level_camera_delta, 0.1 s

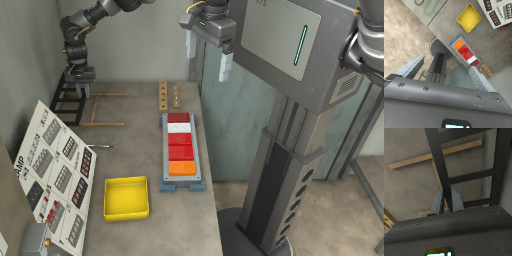R -395 868 1166, 0 100 0, -100 0 -7, 19. L 60 426 713, 0 100 0, -61 0 79, 110. Base. Camera 967, 4 66 75, 100 -6 0

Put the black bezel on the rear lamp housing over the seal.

R525489499500500500491 L500500500 B500500500
